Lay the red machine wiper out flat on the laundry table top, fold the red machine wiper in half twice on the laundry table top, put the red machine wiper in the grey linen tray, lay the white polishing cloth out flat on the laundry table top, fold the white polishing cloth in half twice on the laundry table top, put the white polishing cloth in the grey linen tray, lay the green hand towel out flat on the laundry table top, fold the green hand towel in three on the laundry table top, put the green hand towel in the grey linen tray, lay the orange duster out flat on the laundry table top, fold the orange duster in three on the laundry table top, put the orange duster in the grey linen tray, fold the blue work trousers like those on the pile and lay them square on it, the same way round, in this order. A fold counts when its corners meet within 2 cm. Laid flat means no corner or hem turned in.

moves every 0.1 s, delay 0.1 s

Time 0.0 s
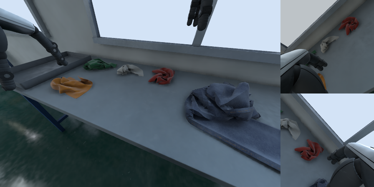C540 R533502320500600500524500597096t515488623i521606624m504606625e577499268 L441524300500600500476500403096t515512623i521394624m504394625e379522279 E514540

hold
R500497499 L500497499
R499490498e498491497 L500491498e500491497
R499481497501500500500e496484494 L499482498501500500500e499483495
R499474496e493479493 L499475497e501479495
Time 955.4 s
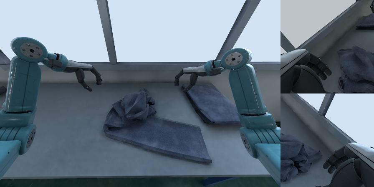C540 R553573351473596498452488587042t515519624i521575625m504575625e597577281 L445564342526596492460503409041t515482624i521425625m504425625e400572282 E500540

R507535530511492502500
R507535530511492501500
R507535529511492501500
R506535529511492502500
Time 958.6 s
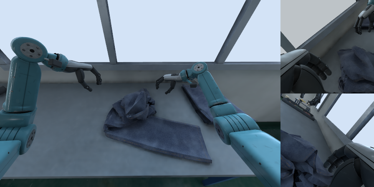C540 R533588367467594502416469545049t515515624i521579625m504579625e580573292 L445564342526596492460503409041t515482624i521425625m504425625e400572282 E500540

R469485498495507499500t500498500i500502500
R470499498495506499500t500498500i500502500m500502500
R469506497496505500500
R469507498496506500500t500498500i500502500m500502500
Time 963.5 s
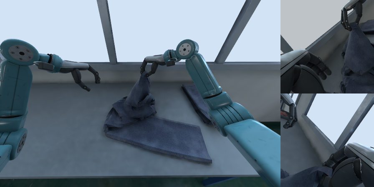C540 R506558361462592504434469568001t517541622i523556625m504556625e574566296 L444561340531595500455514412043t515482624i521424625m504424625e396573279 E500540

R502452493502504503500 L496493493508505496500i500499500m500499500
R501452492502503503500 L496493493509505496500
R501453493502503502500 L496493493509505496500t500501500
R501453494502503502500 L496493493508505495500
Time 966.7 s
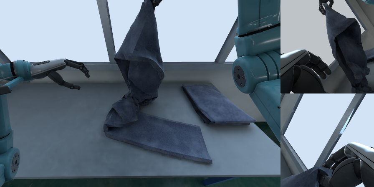C540 R508493352453586519450456574001t516541622i523556625m504557625e571524299 L439551332552581527445556438046t515484624i521423625m504422625e393584266 E500540

hold
hold
hold
hold
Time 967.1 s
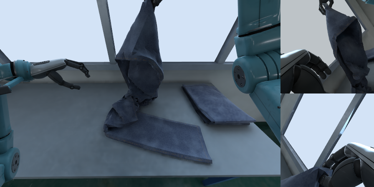C540 R508493352453586519450456574001t516541622i523556625m504557625e571524299 L439551332552581527445556438046t515484624i521423625m504422625e393584266 E500540

hold
hold
hold
hold
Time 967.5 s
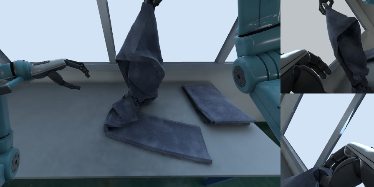C540 R508493352453586519450456574001t516541622i523556625m504557625e571524299 L439551332552581527445556438046t515484624i521423625m504422625e393584266 E500540

hold
hold
hold
hold
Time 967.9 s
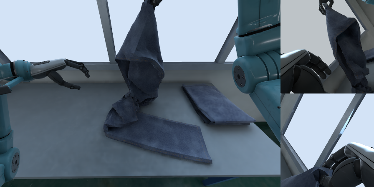C540 R508493352453586519450456574001t516541622i523556625m504557625e571524299 L439551332552581527445556438046t515484624i521423625m504422625e393584266 E500540

hold
hold
hold
hold
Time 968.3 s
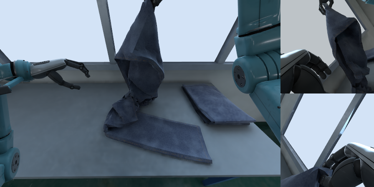C540 R508493352453586519450456574001t516541622i523556625m504557625e571524299 L439551332552581527445556438046t515484624i521423625m504422625e393584266 E500540

hold
hold
hold
hold
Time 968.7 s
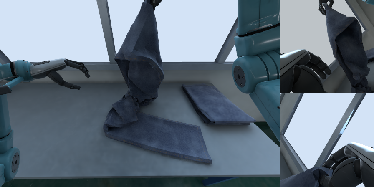C540 R508493352453586519450456574001t516541622i523556625m504557625e571524299 L439551332552581527445556438046t515484624i521423625m504422625e393584266 E500540

hold
hold
hold
hold
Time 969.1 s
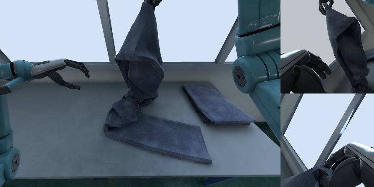C540 R508493352453586519450456574001t516541622i523556625m504557625e571524299 L439551332552581527445556438046t515484624i521423625m504422625e393584266 E500540

hold
hold
hold
hold
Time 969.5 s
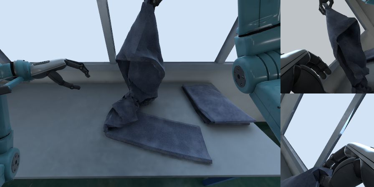C540 R508493352453586519450456574001t516541622i523556625m504557625e571524299 L439551332552581527445556438046t515484624i521423625m504422625e393584266 E500540

hold
R501499499500501500500
R504500498499506501500 L500499499
R508501498498513502500
R510501497497516502500
R510501496497516502500
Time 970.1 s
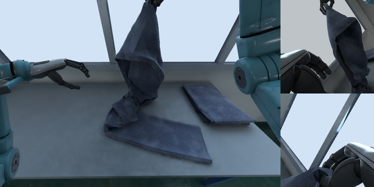C540 R509494352454586522457457579001t516541622i523556625m504557625e573524299 L439550332552581527445556438046t515484624i521423625m504422625e393584266 E500540

R510501495497516503500
R510501496497516503500
R509501496497516502500
R509501496497516502500
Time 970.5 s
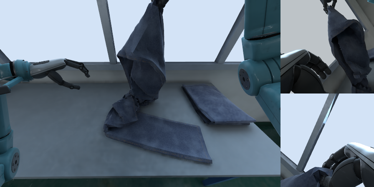C540 R514495350457585529479459589001t516541622i523556625m504557625e575525299 L439550332552581527445556438046t515484624i521423625m504422625e392584266 E500540

R509500496497516502500
R510500496497516502500
R510501496497516502500
R509501496497516502500 L501500499
